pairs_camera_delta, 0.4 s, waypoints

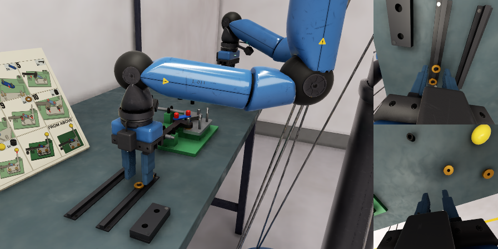R 159 -168 1159, -3 93 36, 56 -28 78, 30. L -103 108 630, -3 93 38, -90 -18 39, 35. Base. Camera 379, 3 -93 -37

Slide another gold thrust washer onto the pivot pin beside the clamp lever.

R: position x=+75 y=-38 z=+133 rotation rx=+0.3 ry=+3.6 rz=+1.3 | L: position x=+0 y=+0 z=+0 rotation rx=+0.0 ry=+0.1 rz=+0.1 | base forward=+0 left=+0 turn_left=+0.0
